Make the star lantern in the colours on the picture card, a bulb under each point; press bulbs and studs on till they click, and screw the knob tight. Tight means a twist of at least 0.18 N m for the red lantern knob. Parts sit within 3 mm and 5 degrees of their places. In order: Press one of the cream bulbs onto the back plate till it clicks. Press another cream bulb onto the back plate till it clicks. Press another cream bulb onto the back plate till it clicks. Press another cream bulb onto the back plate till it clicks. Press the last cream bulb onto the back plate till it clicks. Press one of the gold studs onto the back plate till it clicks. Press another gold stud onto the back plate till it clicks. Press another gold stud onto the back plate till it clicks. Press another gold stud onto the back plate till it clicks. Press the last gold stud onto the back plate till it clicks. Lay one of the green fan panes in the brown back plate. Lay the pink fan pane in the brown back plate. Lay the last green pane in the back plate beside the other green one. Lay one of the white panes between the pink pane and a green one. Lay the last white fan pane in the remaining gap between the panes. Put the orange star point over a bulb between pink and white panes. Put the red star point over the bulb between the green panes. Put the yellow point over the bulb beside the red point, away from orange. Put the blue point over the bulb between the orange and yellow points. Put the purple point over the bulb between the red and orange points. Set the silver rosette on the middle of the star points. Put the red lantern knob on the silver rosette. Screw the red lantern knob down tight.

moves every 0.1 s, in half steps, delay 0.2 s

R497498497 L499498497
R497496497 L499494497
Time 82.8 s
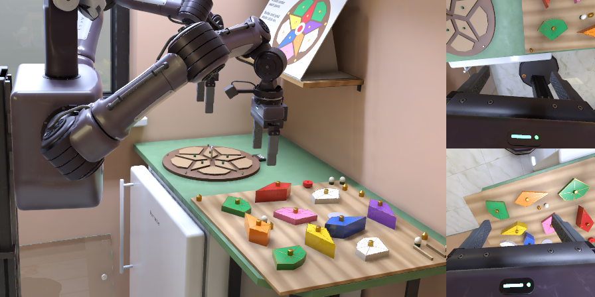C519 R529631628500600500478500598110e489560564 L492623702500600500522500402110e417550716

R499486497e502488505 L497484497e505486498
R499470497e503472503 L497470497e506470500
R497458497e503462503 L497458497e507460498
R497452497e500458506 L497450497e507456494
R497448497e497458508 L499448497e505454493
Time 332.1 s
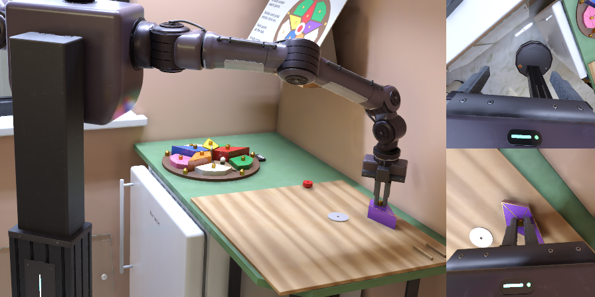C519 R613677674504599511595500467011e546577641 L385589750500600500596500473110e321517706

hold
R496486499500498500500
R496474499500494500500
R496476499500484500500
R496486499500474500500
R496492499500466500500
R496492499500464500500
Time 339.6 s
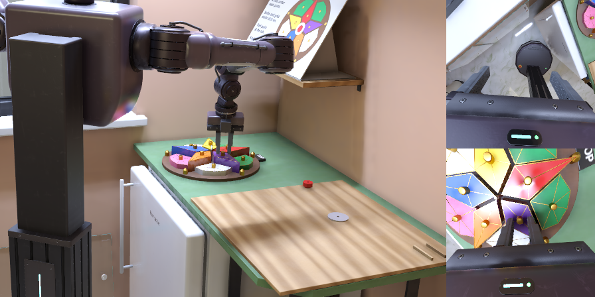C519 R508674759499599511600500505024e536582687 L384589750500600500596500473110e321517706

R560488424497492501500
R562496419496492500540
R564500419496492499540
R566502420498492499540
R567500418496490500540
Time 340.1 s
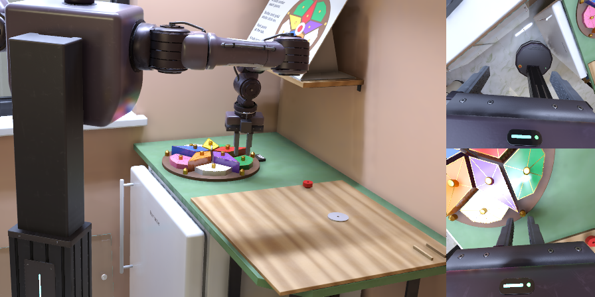C519 R524670741499600509599500511024e544579670 L385589750500600500596500473110e321517706

R569498419496490500540
R570498419496492499540
R570502419496492499540
R567502422498492499536
R566498424498492499500
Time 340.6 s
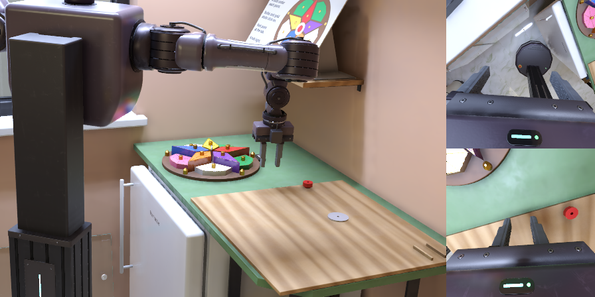C519 R544671719499600506598500520041e546578647 L385589750500600500596500473110e321517706

R564496426496492499500
R560498424496492499500
R561498420496492499500
R563498417496492499500e486498458
R565496415496492499500e486502463 Le504500500
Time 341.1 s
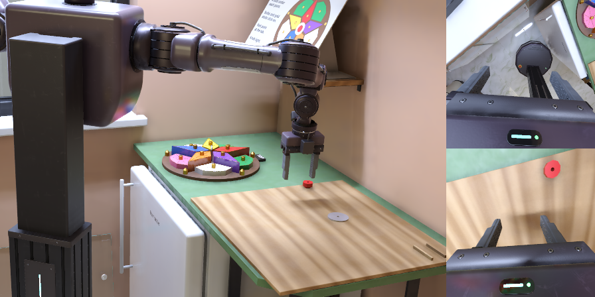C519 R562671698499600503596500528070e543576631 L385589750500600500596500473110e321517706

R569494419497492497500e489500472
R568506427499492497500e495498485
R559524434498492499500
R539540457498494499500
R519550477
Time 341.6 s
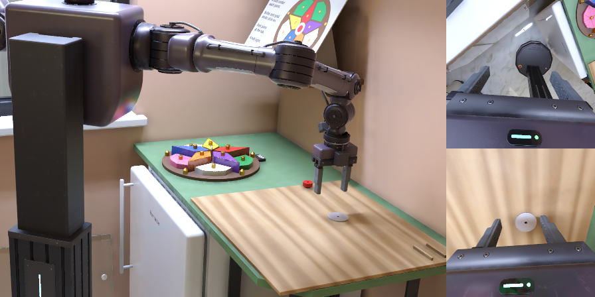C519 R581672676499600501594500535070e540575621 L385589750500600500596500473110e322517706

R504544489
R498532493
R497516497
hold
hold
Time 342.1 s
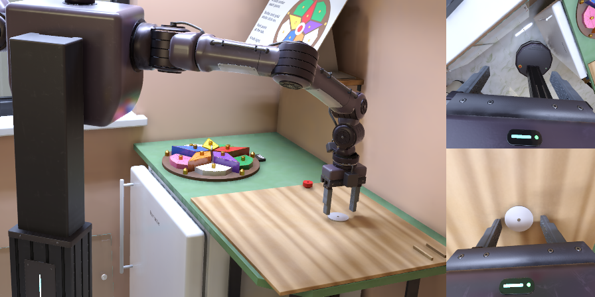C519 R586684671500600500593501537070e542576625 L385589750500600500596500473110e321517706

hold
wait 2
R496496500
hold
hold
R498498499
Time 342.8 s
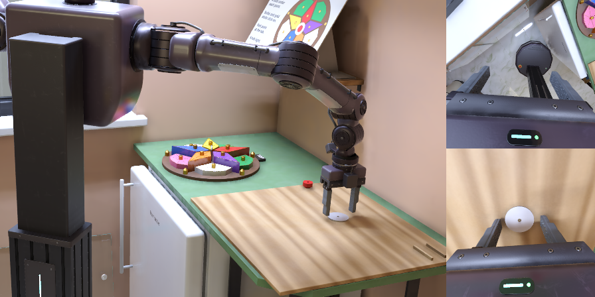C519 R586684671500600500593500537070e542576625 L385589750500600500596500473110e322517706

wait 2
R495502496
R496506494
R496508494
R497506497
R499506497
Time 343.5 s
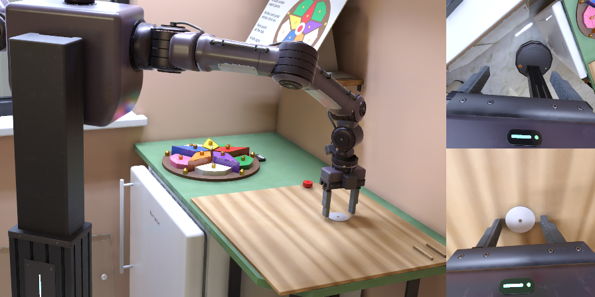C519 R585685671500600500593500537070e542576625 L385589750500600500596500473110e322517706

R499504497500500500495
R498502499
hold
R497500497501500498495
R497498497
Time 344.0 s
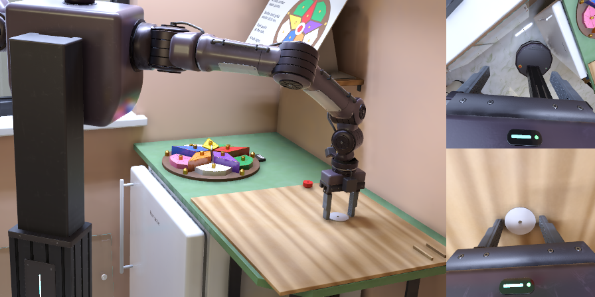C519 R585687671500600500593500537065e542576626 L385589750500600500596500473110e322517706

R498498499500500500495
hold
R498498499500500500495
hold
hold
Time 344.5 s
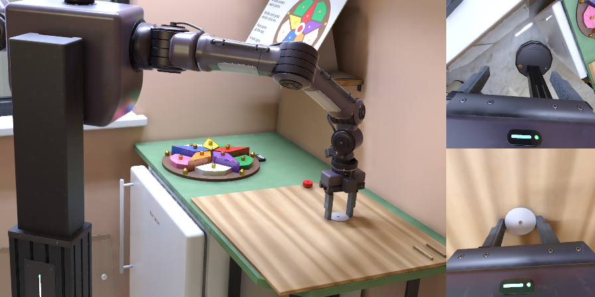C519 R585687670500600500593500537055e542576626 L385589750500600500596500473110e322517706

R497476497
R499454497500500500495
R498432499
R493422502e490502475
R472430511
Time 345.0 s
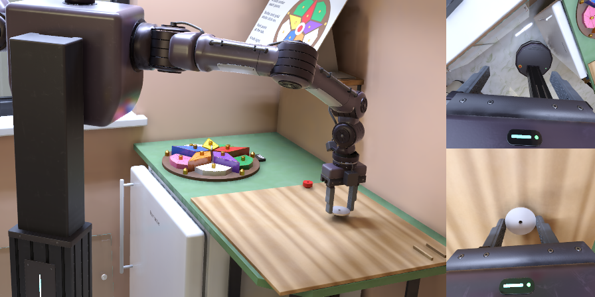C519 R586680670500600500593500537055e541575623 L385589750500600500596500473110e322517706

R449448524
R427468535e496484492 Le504496501
R420482538e498480499
R431492530
R446498525500500500500
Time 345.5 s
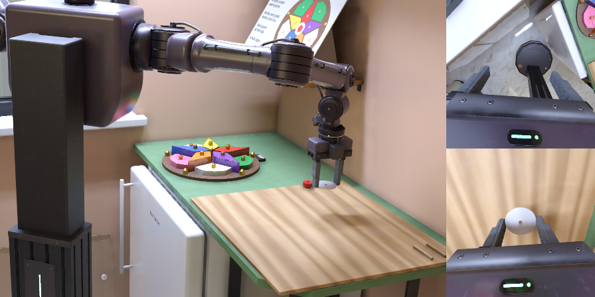C519 R573666677500600500593500537055e538574616 L385589750500600500596500473110e322517706

R441502532
R433504543
R425502558
R420498571
R424496574
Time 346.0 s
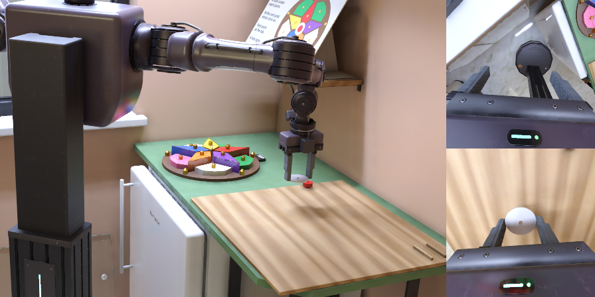C519 R556666687500600500593500537054e539573619 L385589750500600500596500473110e322517706

R431498572
R434500576
R435500583
R441498585e513512599
R445496586e504508598
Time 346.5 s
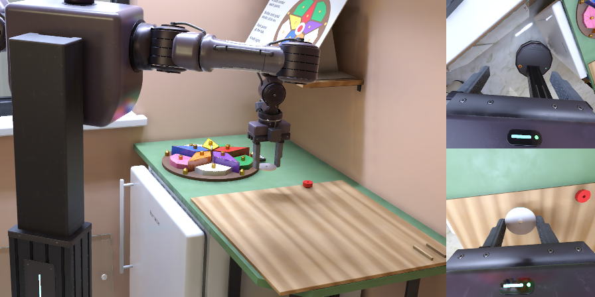C519 R536666708500600500593500537054e545577636 L385589750500600500596500473110e322517706

R446496589e497506599
R443498585e490498603
R443496590e481480610
R444498594e471468613
R444496592e460466609
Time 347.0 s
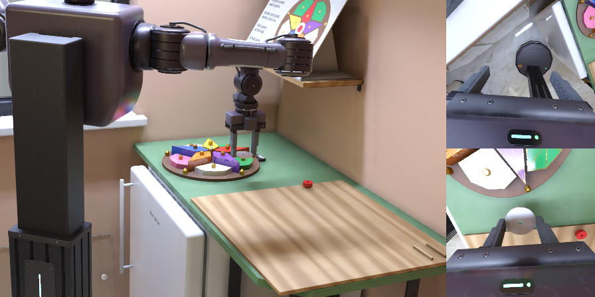C519 R521666733500600499593500537054e545579664 L385589750500600500596500473110e322517706

R443492590e452470602
R444494588e443474596
R447498585e437482590
R455502575e441496574
R463508559
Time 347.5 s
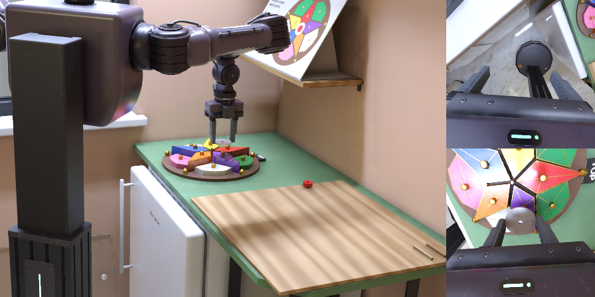C519 R506666759500600499593500537054e533570693 L384589750500600500596500473110e322517705

R479516535
R493518514
R499514502
hold
hold
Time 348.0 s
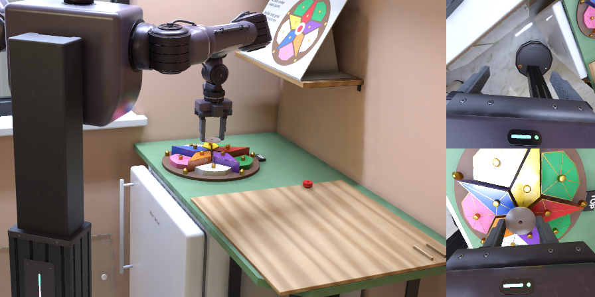C519 R499670771500600499593500537054e522571706 L384589750500600500596500473110e321517705

hold
hold
hold
R501498496
hold
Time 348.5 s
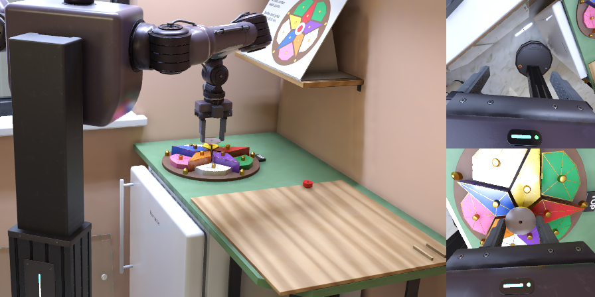C519 R499670771500600500593500537054e522572707 L384589750500600500596500473110e321517705

R501498496
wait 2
R499500497
R500504496
R500508496
R500510496
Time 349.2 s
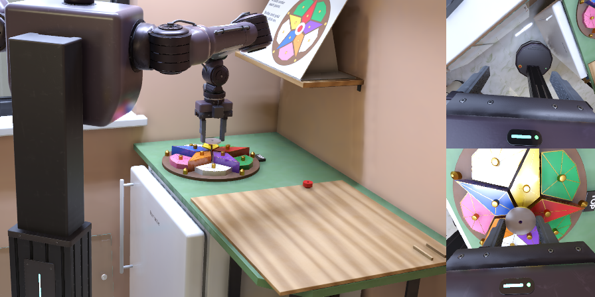C519 R499670771500600500593500537054e522572706 L384589750500600500596500473110e321517705

R500508496
R500506496
R499506497
R499506497
R499504497
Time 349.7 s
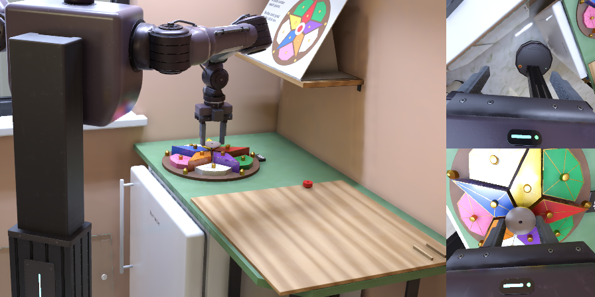C519 R499673771500600500593500537054e522573706 L384589750500600500596500473110e321517705

R498504499
R498506499
R499510497
R499510497
R499508497
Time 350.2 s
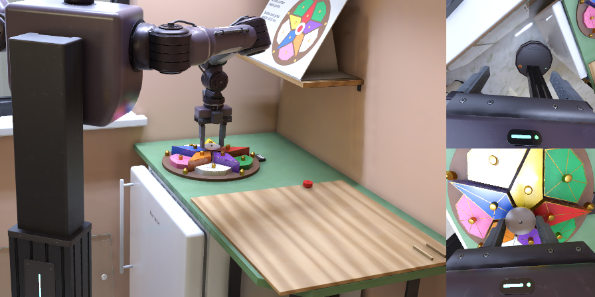C519 R499675771500600500593500537054e521574707 L384589750500600500596500473110e321517705

R501508498
R501506496
R501498498
hold
hold
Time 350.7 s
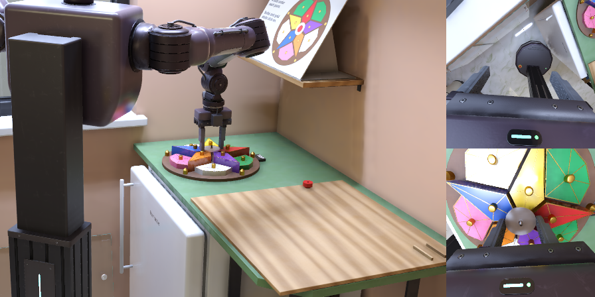C519 R499676771500600500593500537054e521575707 L384589750500600500596500473110e321517705

hold
hold
hold
R500498496
R500500494
R502500494
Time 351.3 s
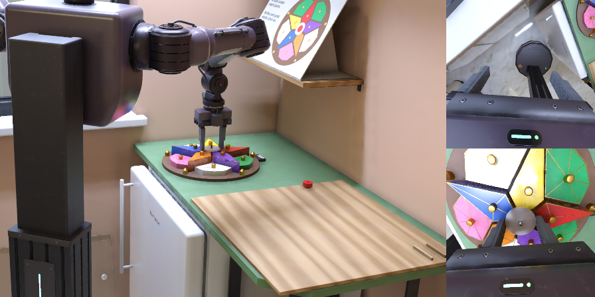C519 R499676771500600500593500537054e521575707 L384589750500600500596500473110e321517705

R501502496
hold
R501500498
hold
R498498499
R499498497
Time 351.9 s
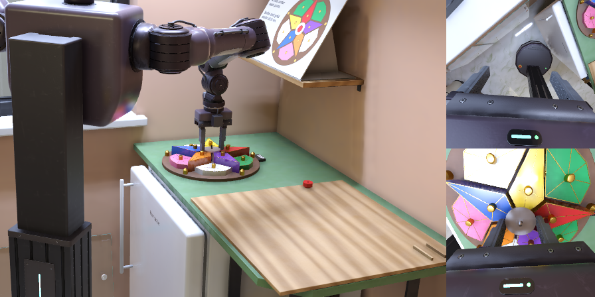C519 R499677771500600500593500537054e521575707 L384589750500600500596500473110e321517705

R501498496
hold
R501498496
R503500497
R501500498
R501500498
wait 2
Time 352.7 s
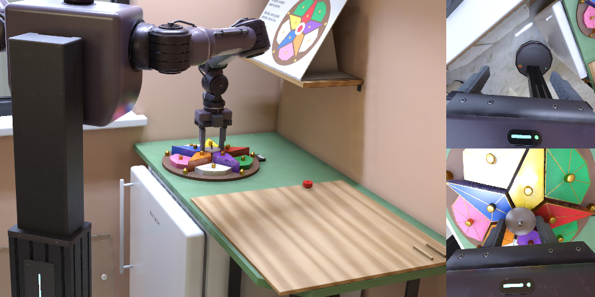C519 R499677771500600500593500537054e521576707 L384589750500600500596500473110e321517705

R501500498500500500514
R501500498500500500513
hold
R501498498
hold
hold
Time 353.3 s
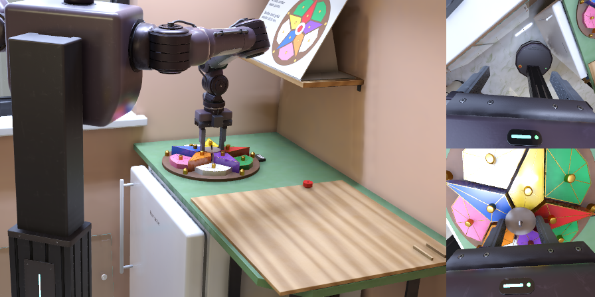C519 R499677771500600499593500537054e521576707 L384589750500600500596500473110e321517705

R500494496
R502478490502500501500
R510466478504500501500
R525466456508500503500
R535472440511500504500
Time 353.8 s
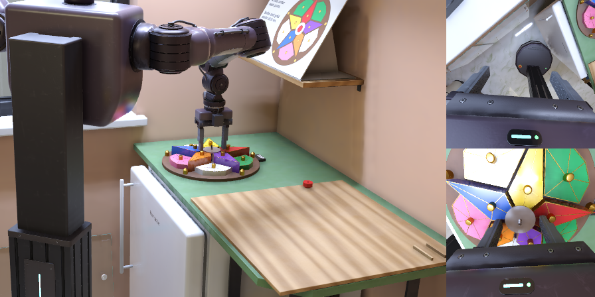C519 R499675770500600500593500537067e522575706 L384589750500600500596500473110e321517705

R538484433513500505500
R534494438511500506495
R528498448509500505500
R527498455509500503500
R536498443511500504500
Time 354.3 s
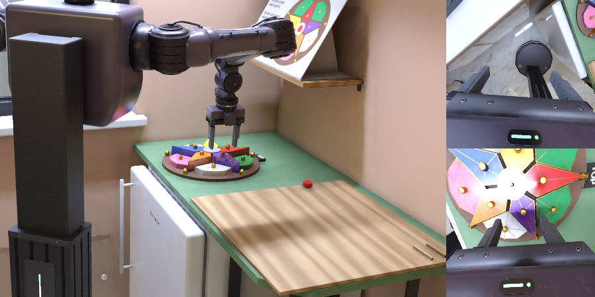C519 R508669755496599510593500537067e538572686 L385589750500600500596500473110e321517705

R550498429513500505495
R561498422515500506500
R567500422516498508495
R570498426516498508500
R573496431515500506495
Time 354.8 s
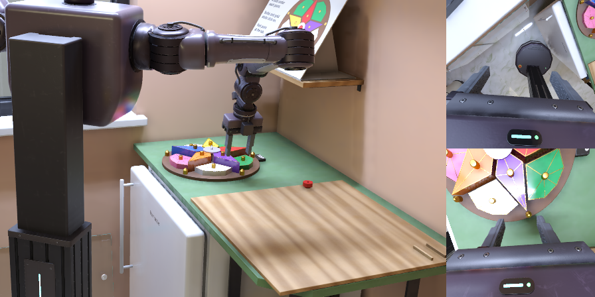C519 R520669739492597521593500537057e546574657 L384589750500600500596500473110e321517705

R578496439515500506500
R586496453517500506497
R594494477517500506500
R601496499515500506500
R598504511514500507500
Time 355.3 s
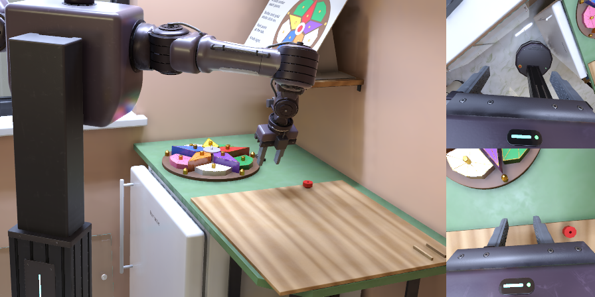C519 R543669721485592537592500538044e542578627 L385589750500600500596500473110e322517706

R589514514515500506500
R569530511514500503500
R544542508508500503500
R518540503504502501500
R500528500
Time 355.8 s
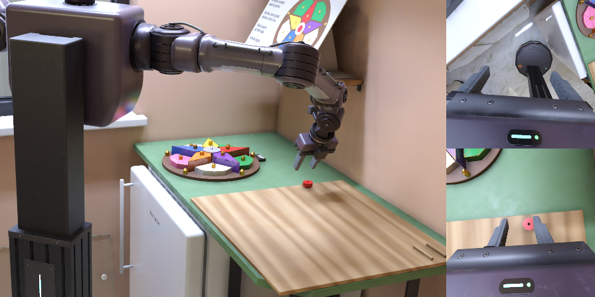C519 R568672724479585549592500539044e544577633 L385589750500600500596500473110e322517706

R494512498
hold
hold
hold
hold
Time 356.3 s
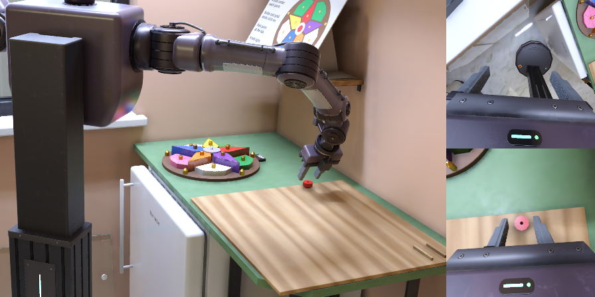C519 R571679724479584550593500538044e545578637 L385589750500600500596500473110e322517706

R498498499
R496498499
hold
R496498499
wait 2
R497504501500504500500
R499510502500506500500
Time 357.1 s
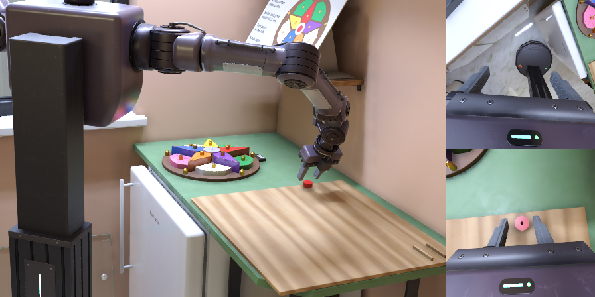C519 R571679724479584550593500538044e545578637 L385589750500600500596500473110e322517706

R500514500500508500500
R499514497500508500500
R496510499501506498500
R496506499501504498460
R499504497500504500460
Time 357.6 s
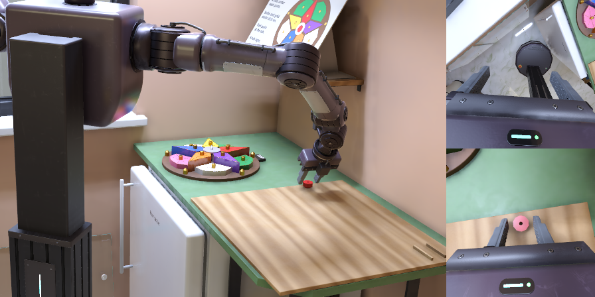C519 R571683725482584552595501532044e545579638 L385589750500600500596500473110e322517706

R499502497500502500460
hold
R498498499500500500464
hold
R496496499
